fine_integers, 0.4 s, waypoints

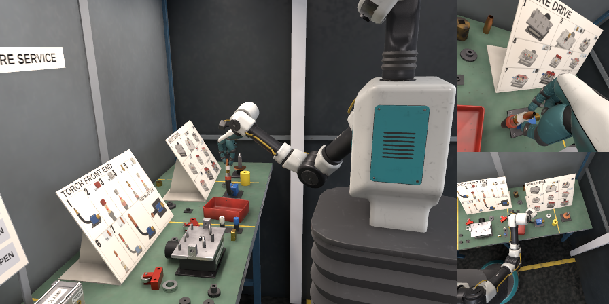R 548 -430 183, -1 -1 -100, 88 -47 0, 9, tips 15 29 125, 15 64 125, 6 43 72, -10 40 64, -22 40 58. Base. Camera 40 829 600, 36 -89 -27, -93 -36 -4
54848,-42958,18273,26947,16116,-186,920,1501,2947,12480,1548,6411,12547,631,4324,7195,-975,4038,6409,-2183,3969,5779,0,0,0

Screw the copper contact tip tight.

54855,-42997,18271,18167,25640,-86,890,1459,2947,12480,1578,6365,12540,629,4367,7338,-975,4038,6609,-2161,3962,5803,-6,-1,-1
